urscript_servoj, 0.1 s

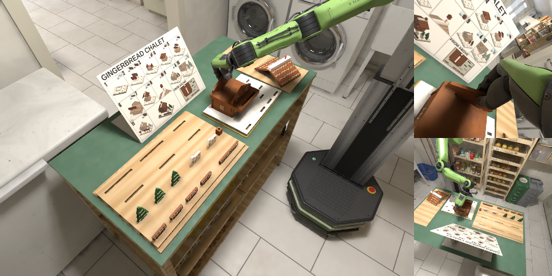R joints 16 47 70 -97 72, 387 -625 143, -27 -6 -96, -8 -99 9, 3, tips 15 35 125, 24 52 126, 6 55 125, -10 43 56. Torso joints 860. Base. Camera 1105 -128 836, -48 -39 -78, -62 78 -1
servoj([0.2806, 0.8139, 1.2228, -1.6898, 1.2581])
rq_move(246)
set_thumb([0.015, 0.035, 0.125])
set_index([0.024, 0.052, 0.126])
set_middle([0.006, 0.055, 0.125])
set_ring([-0.010, 0.043, 0.056])
set_torso([0.860])
set_base([0.000, 0.000, 0.0000])

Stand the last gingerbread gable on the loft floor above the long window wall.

servoj([0.2784, 0.8157, 1.2271, -1.6928, 1.2588])
rq_move(255)
set_thumb([0.018, 0.045, 0.122])
set_index([0.022, 0.044, 0.123])
set_middle([0.006, 0.052, 0.124])
set_torso([0.855])
set_base([0.000, 0.000, 0.0002])
